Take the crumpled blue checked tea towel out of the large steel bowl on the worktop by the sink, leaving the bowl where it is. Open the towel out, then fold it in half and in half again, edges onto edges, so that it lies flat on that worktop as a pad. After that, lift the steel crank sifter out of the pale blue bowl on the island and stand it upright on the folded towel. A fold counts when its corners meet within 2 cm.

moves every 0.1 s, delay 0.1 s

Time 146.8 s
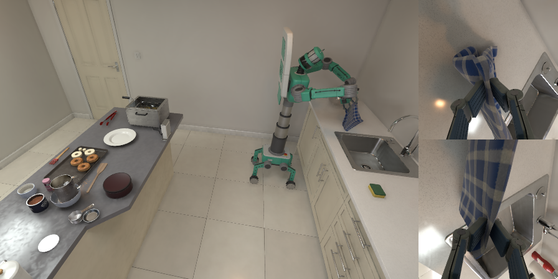C536 R830740702539585464562447442005e778666649 L870741745535584460555446436004e818668843

R478525521497500497500e516515520 L478525520497500498500e500508519
R478525520497500497500e516517521 L478526520497500497500e500511520
R478526520497500497500e516517523 L478527520497500497500e501517520
R479526519497500497500e515517524 L478527519497500498500
R479526519497500497500e515520527 L478526519496500498500
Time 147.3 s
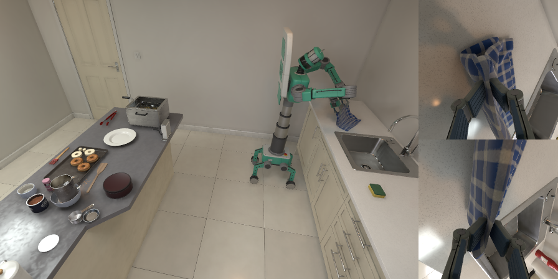C536 R818755712544580460559441445005e786674661 L859755755539580455553440439004e818674854

R479527519497500497500e514521528 L478527519497500498500e500533526
R479526519497500497500e513522529 L479526518497500497500e497543530
R480525518497500497500e511523529 L480526517497500497500e494550531
R482523516497500498500e509522527 L481523516497500497500e491551530
R486518512498500498500e506518521 L485517512497500498500e491537521
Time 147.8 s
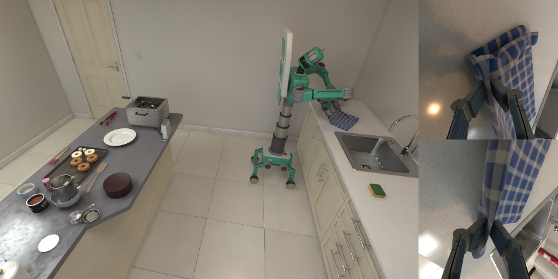C536 R808769722548576455555434448005e792685676 L848769765543576451550435443004e815696870

R490511508 L490511508e493523513
R494505503 L495504503e496512507
Le499505501
L498499498500500499500
hold
